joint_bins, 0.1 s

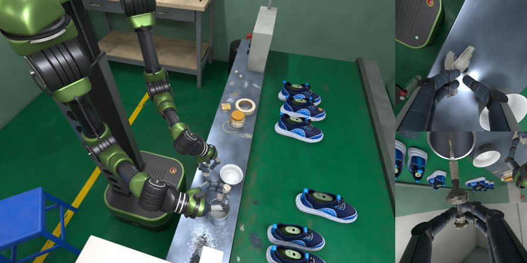R joints 29 -9 118 -135 50 31, 549 -266 964, 61 69 -38, -75 67 0, 7, tips 0 -14 145, 12 8 146, -12 11 147. L joints -50 9 87 -46 -83 -105, 457 -74 768, 11 6 -99, 90 42 12, 4, tips 0 11 145, 12 -10 147, -12 -10 147. Torso joints 606. Camera 573 -612 1680, -19 61 -77, 96 29 -1

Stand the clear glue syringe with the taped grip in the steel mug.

128 127 123 132 125 123 0 128 128 128 128 128 128 128 128 128 128 128 128 128 128 128 11 128 128 128 128 128 128 128 128 128 128
